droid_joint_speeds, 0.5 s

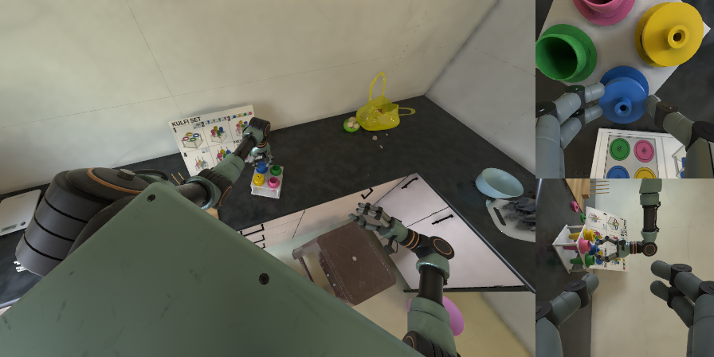R joints 14 12 65 101 -95 -101, 479 -103 251, 0 100 0, 0 0 100, 52, tips 0 -35 146, 12 34 147, -12 34 147. L joints 29 14 62 13 -92 -43, 559 353 122, -1 -1 -100, -80 59 0, 39, tips 0 28 145, 12 -28 146, -12 -30 146. Torso joints 939. Base. Head 32 57. Camera 114 37 837, 46 29 -84, 53 -85 0

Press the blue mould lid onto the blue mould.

[0.00, 0.00, 0.00, 0.00, 0.00, 0.00, 0.58, 0.000, 0.000, 0.000, 0.000, 0.000, 0.000, 0.000, 0.000, 0.000, 0.00, 0.00, -0.01, 0.00, 0.01, 0.00, 0.63, 0.000, 0.044, 0.011, 0.000, -0.034, 0.006, 0.000, -0.034, 0.006, 0.000, 0.000, 0.000, 0.000, 0.00, 0.00]
